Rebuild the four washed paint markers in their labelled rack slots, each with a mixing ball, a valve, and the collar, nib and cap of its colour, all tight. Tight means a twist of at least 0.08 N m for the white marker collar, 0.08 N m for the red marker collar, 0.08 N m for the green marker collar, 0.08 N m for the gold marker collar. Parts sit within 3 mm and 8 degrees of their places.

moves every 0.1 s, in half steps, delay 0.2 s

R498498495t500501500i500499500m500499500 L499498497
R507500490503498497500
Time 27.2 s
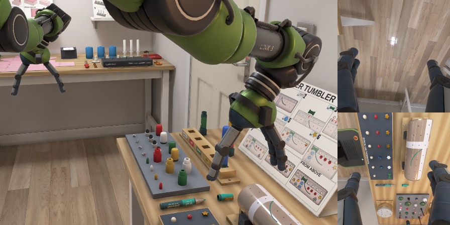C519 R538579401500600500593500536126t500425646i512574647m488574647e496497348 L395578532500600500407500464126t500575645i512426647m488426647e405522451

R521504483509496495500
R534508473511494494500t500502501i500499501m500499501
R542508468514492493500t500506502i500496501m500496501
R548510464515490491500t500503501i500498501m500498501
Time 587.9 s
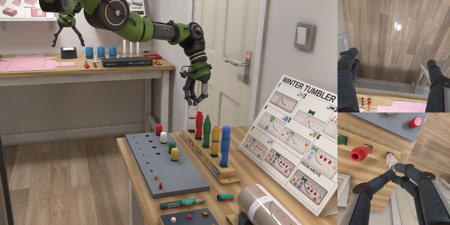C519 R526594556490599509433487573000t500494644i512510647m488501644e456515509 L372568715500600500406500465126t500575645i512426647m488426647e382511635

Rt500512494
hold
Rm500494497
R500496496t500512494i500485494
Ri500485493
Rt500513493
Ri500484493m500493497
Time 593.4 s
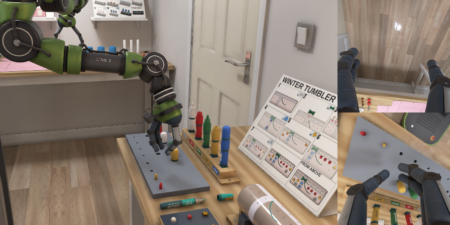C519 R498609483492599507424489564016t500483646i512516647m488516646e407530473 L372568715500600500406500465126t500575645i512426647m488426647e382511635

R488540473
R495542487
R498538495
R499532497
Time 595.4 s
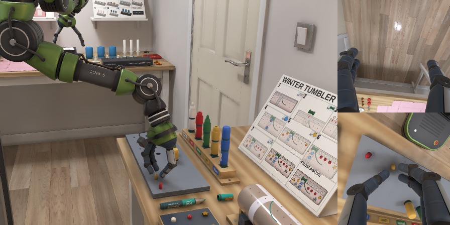C519 R495621475492599507423489563015t500483646i512516647m488516646e407530474 L372568715500600500406500465126t500575645i512426647m488426647e382511635

R497508497t500505498i500496499m500496499
Rt500499500i500500501m500500501
Ri500501500
hold
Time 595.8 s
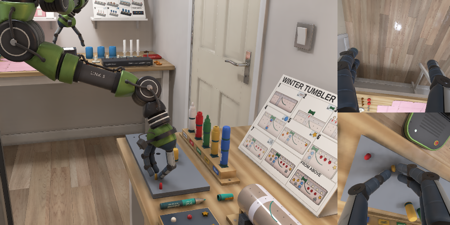C519 R494623475492599507423489563009t500487645i512514646m488513646e407530474 L372568715500600500406500465126t500575645i512426647m488426647e382511635

Rt500498501i500501500
hold
Rm500499499
Rt500503499i500497499m500496499
Rt500503500i500497500
Rt500505500i500495500m500495500
Rm500496500
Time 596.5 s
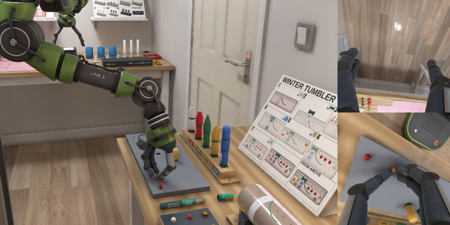C519 R494623475492599507423489563010t500486645i512513646m488512646e407530474 L372568715500600500406500465126t500575645i512426647m488426647e382511635

Rt500504500i500495500m500496500
Rt500505500i500495500m500495500
Rt500501500i500499500m500500499
Rt500503498i500497498m500499499
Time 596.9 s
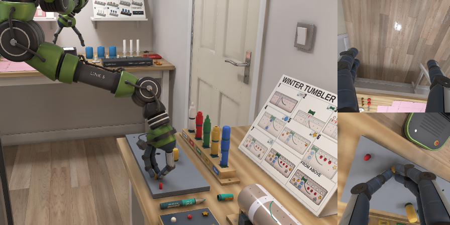C519 R494623475492599507423489563002t500490645i512510647m488508646e407530474 L372568715500600500406500465126t500575645i512426647m488426647e382511635

Rt500504497i500496497m500499498
Rt500506497i500494497m500497499
Rt500505498
Rt500504499
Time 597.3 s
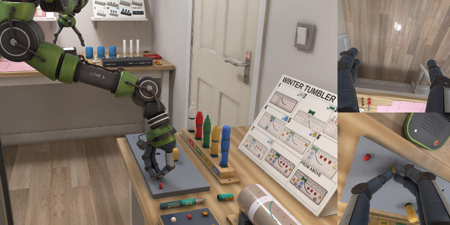C519 R494623475492599507423489563000t500492645i512510646m488506645e407530474 L372568715500600500406500465126t500575645i512426647m488426647e382511635

Rt500503499
hold
hold
R499494497
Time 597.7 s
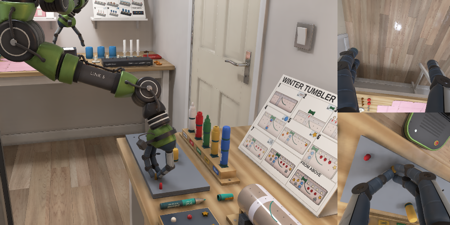C519 R494623475492599507423489563000t500492645i512509646m488504645e407530474 L372568715500600500406500465126t500575645i512426647m488426647e382511635

R499490497
R499486497
R499484497
R499482497
R501480498
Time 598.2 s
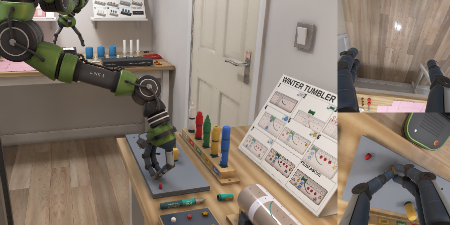C519 R494622475492599507423489563000t500492645i512509646m488504645e407530474 L372568715500600500406500465126t500575645i512426647m488426647e382511635

R501482498
R499486497
R499490497
hold
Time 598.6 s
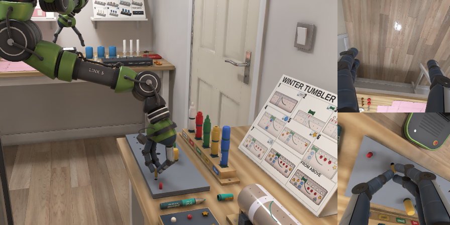C519 R494619475492599507423489563000t500492645i512509646m488504645e406530474 L372568715500600500406500465126t500575645i512426647m488426647e382511635

hold
hold
R502492501
R507482503
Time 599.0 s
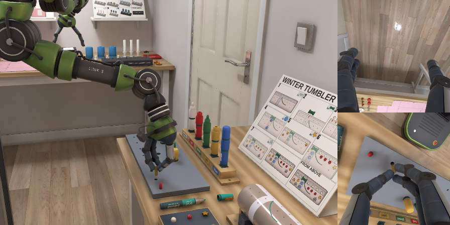C519 R494617475492599507423489563000t500492645i512509646m488504645e405530474 L372568715500600500406500465126t500575645i512426647m488426647e382511635

R512468507
R516460509
R522456514
R530454517
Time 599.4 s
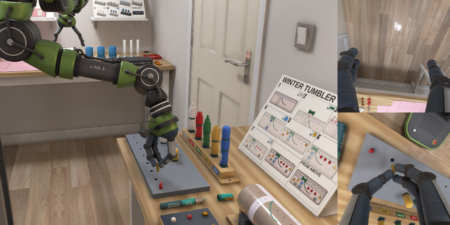C519 R496614476492599507423489563000t500492645i512509646m488504645e405530474 L372568715500600500406500465126t500575645i512426647m488426647e382511635

R538454523
R543454527
R549456532
R557456535501500503500
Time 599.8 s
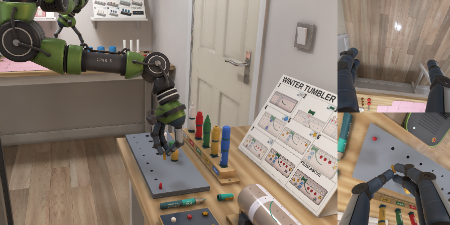C519 R501606480492599507423490563000t500492645i512509646m488504645e408530474 L372568715500600500406500465126t500575645i512426647m488426647e382511635

R561456535
R561456535
R560456537
R560458539
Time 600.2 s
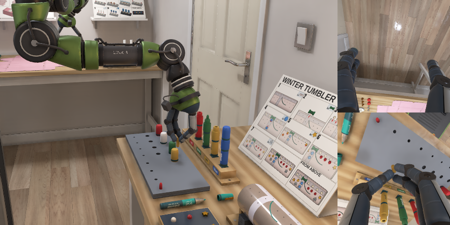C519 R511598486491599507423489563000t500492645i512509646m488504645e418531475 L372568715500600500406500465126t500575645i512426647m488426647e382511635

R560458539502500501500
R561460541
R561468539501500503500
R561478539
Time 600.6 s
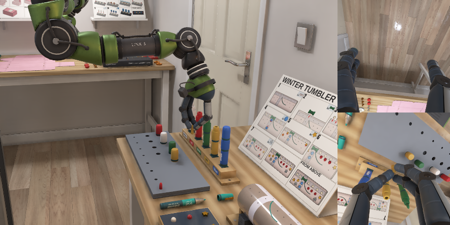C519 R522591493490599507423488563000t500492645i512509646m488504645e429530478 L372568715500600500406500465126t500575645i512426647m488426647e382511635

R560486537
R557494535
R550498530
R541502526
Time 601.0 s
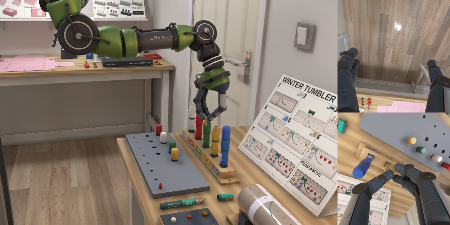C519 R533588500489599507424487563000t500492645i512509646m488504645e441527482 L372568715500600500406500465126t500575645i512426647m488426647e382511635

R529510519
R518516510
R506514502
hold
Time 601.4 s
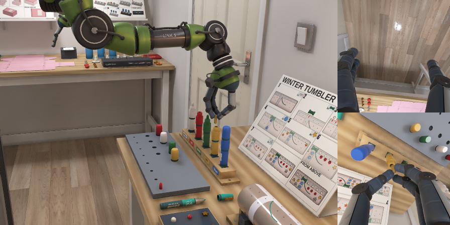C519 R540589505489599507424487563000t500492645i512509646m488504645e450524485 L372568715500600500406500465126t500575645i512426647m488426647e382511635

R499502497
hold
hold
R501502498
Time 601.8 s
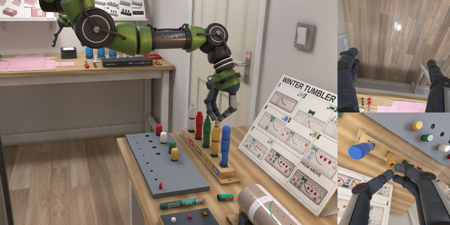C519 R540590505489599507424487563000t500492645i512509646m488504645e451523486 L372568715500600500406500465126t500575645i512426647m488426647e382511635

R500504500
R500504500
hold
R499504497
R499506497
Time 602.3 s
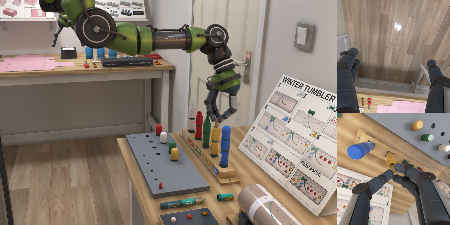C519 R540591506489599507424487563000t500492645i512509646m488504645e451523486 L372568715500600500406500465126t500575645i512426647m488426647e382511635

R500508496
R500508496
hold
hold
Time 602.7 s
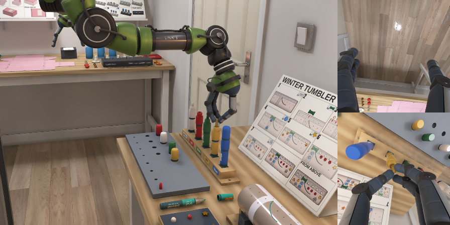C519 R541592506489599507424487563000t500492645i512509646m488504645e451523486 L372568715500600500406500465126t500575645i512426647m488426647e382511635

hold
R496502498t500504499i500492497m500498500
R497504497t500510496i500487495m500494498
R497504497t500516492i500483492m500490495
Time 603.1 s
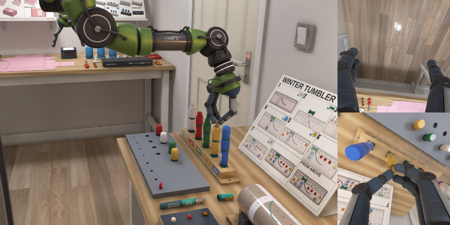C519 R541593505489599507424487563000t500492645i512509646m488504645e451523486 L372568715500600500406500465126t500575645i512426647m488426647e382511635

R499504497
R499504497m500492496
R499504497i500483492
R499504497
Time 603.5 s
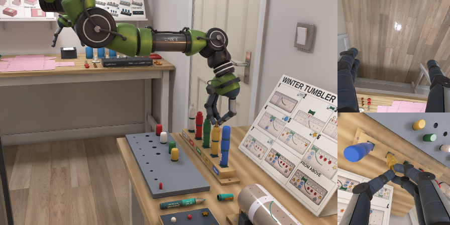C519 R540594505489599507424487563000t500494644i512508646m488501643e451523486 L372568715500600500406500465126t500575645i512426647m488426647e382511635

R499506497
R499508497
R497508497
R497510497
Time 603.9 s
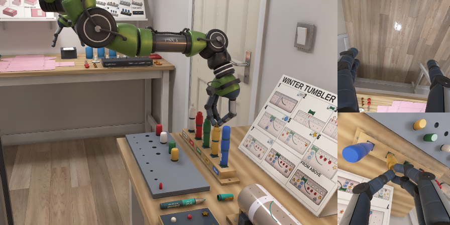C519 R541595505489599507424487563000t500494644i512508646m488500644e452523486 L372568715500600500406500465126t500575645i512426647m488426647e382511635

R497510497
hold
hold
hold
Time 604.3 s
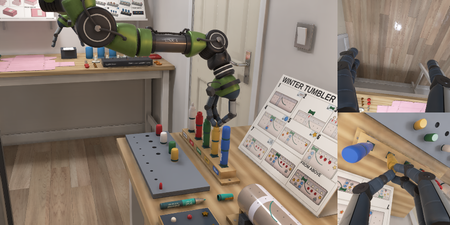C519 R541595505490599507424487563000t500494644i512509646m488500644e452523486 L372568715500600500406500465126t500575645i512426647m488426647e382511635

R496506498
R496502498t500513494i500482491
R496498498
R496496498
R499494497
hold
R499496497
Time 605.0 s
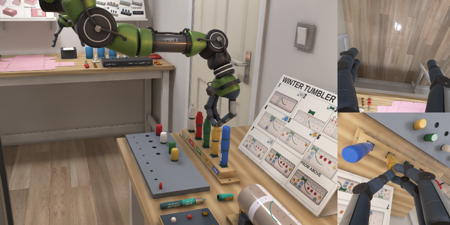C519 R540595505489599507424487563000t500494644i512508646m488500644e452523486 L372568715500600500406500465126t500575645i512426647m488426647e382511635

hold
hold
hold
hold
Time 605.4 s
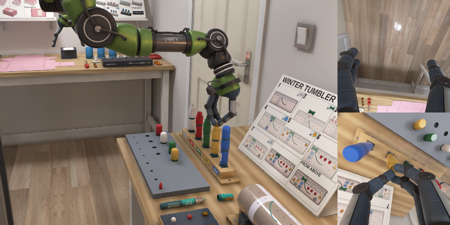C519 R540594505489599507424487563000t500494644i512508646m488500643e452523486 L372568715500600500406500465126t500575645i512426647m488426647e382511635

R499502497
R499504497
R499506497
R499504497t500510495i500486494m500495497
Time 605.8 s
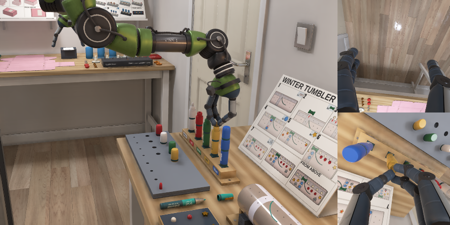C519 R540594505489599507424487563000t500494644i512508646m488500643e452523486 L372568715500600500406500465126t500575645i512426647m488426647e382511635

Rt500503498i500495498m500498499
R497504497t500499500i500501500m500501500
Rt500498500i500502500m500502500
R499504497t500497500i500503500m500504500
Rt500496500i500504500m500504500
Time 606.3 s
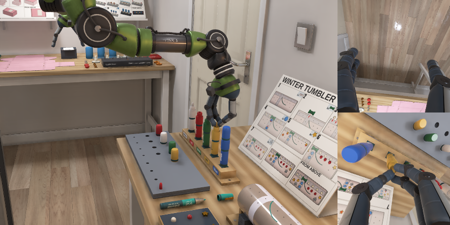C519 R540595505489599507424487563000t500492644i512509646m488501644e452523486 L372568715500600500406500465126t500575645i512426647m488426647e382511635

Rt500492501i500507500m500510502
Rt500491501m500511502
Rt500494501i500503500m500510502
hold
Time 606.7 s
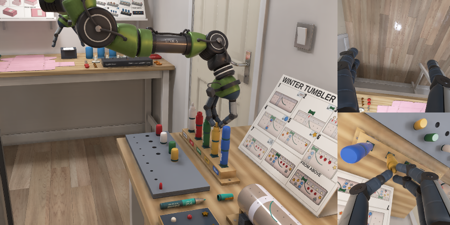C519 R541595505489599507424487563004t500488644i512514646m488505644e452523486 L372568715500600500406500465126t500575645i512426647m488426647e382511635

Ri500499500m500503501
hold
Rt500501500
hold
hold
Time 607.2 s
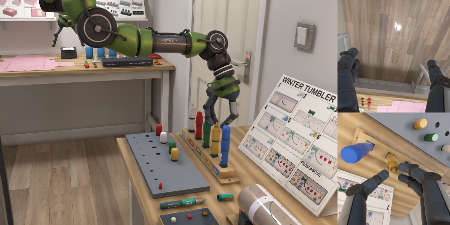C519 R541595505489599507424487563016t500483645i512516646m488515646e452523486 L372568715500600500406500465126t500575645i512426647m488426647e382511635

R497488497
R497476497
R497462497
R495456496
R484460482
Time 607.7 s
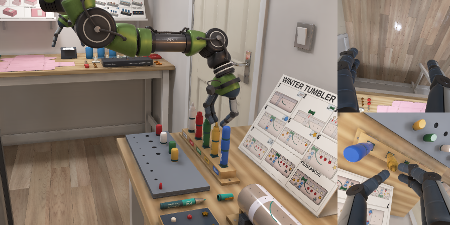C519 R540593505490599507423487563015t500483645i512516646m488515646e451523486 L372568715500600500406500465126t500575645i512426647m488426647e382511635

R467474466
R451490451500502500500
R444502443500504500500
R441510440500506500500
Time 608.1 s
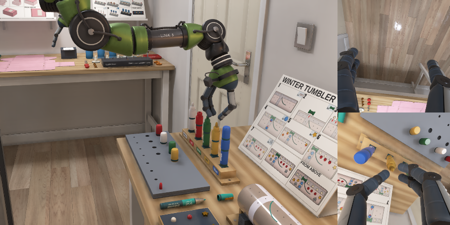C519 R537587502490599507424487563015t500483645i512516646m488515646e448524484 L372568715500600500406500465126t500575645i512426647m488426647e382511635

R440516437500506500500
R440524437501506498500
R441534435499506497500
R438542436499506497500
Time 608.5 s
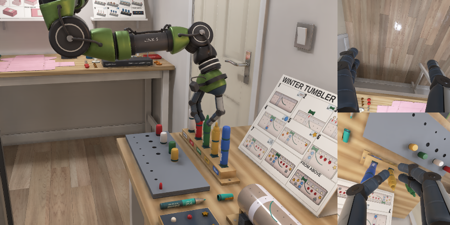C519 R527589492490599508426488566015t500483645i512516646m488515646e437528480 L372568715500600500406500465126t500575645i512426647m488426647e382511635

R438546436498506499500
R437548438500508500500
R441548440500508500500
R443548441499508497500
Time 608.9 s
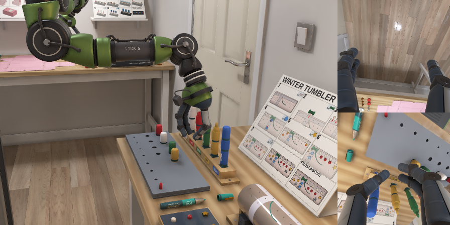C519 R517596481492599508428489568015t500483645i512516646m488515646e425530476 L372568715500600500406500465126t500575645i512426647m488426647e382511635

R446548442499506497500
R447546445498506499500
R448544448498506499500
R455544452
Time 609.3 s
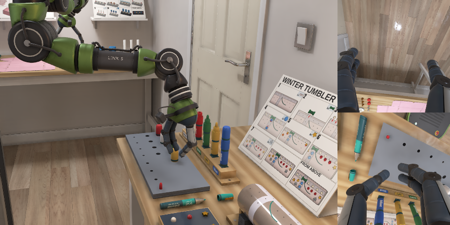C519 R507605471493599508431489572015t500483645i512516646m488515646e415531475 L372568715500600500406500465126t500575645i512426647m488426647e382511635

R461546459
R473548471
R485548485
R494544493
